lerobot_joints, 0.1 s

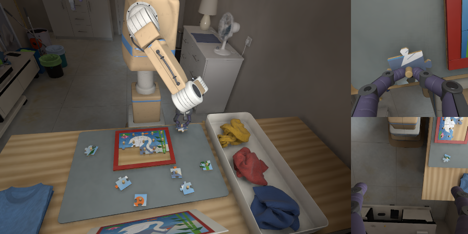R joints 164 -20 -132 71 7 84 147, 278 54 616, 0 0 -100, 0 100 0, 126, tips 0 -74 146, 0 74 147. L joints -37 43 -103 105 72 -42 -149, -190 268 67, 0 -1 -100, 99 -14 0, 7, tips 0 11 146, 0 -12 146. Torso joints 669. Base. Camera 59 970 805, -21 -71 -68, -98 19 10
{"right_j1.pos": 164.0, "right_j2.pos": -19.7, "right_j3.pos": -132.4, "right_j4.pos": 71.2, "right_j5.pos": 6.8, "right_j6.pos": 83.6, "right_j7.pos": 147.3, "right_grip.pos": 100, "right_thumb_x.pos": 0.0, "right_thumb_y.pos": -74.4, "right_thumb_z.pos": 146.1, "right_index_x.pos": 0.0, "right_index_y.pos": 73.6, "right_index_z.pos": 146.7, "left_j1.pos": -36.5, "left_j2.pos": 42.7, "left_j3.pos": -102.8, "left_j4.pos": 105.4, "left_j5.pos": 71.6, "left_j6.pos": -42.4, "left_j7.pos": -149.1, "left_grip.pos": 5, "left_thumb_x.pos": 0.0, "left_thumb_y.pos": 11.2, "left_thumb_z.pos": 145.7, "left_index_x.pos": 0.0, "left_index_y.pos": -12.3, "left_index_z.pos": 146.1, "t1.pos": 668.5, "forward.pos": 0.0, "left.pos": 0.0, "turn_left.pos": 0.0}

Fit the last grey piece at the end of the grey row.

{"right_j1.pos": 163.9, "right_j2.pos": -19.7, "right_j3.pos": -132.4, "right_j4.pos": 71.4, "right_j5.pos": 6.8, "right_j6.pos": 83.4, "right_j7.pos": 147.3, "right_grip.pos": 100, "right_thumb_x.pos": 0.0, "right_thumb_y.pos": -74.4, "right_thumb_z.pos": 146.1, "right_index_x.pos": 0.0, "right_index_y.pos": 73.6, "right_index_z.pos": 146.8, "left_j1.pos": -39.1, "left_j2.pos": 43.4, "left_j3.pos": -100.1, "left_j4.pos": 108.4, "left_j5.pos": 73.7, "left_j6.pos": -41.9, "left_j7.pos": -150.6, "left_grip.pos": 0, "left_thumb_x.pos": 0.0, "left_thumb_y.pos": 3.0, "left_thumb_z.pos": 142.0, "left_index_x.pos": 0.0, "left_index_y.pos": -0.1, "left_index_z.pos": 141.0, "t1.pos": 669.6, "forward.pos": 0.0, "left.pos": 0.0, "turn_left.pos": 0.0}
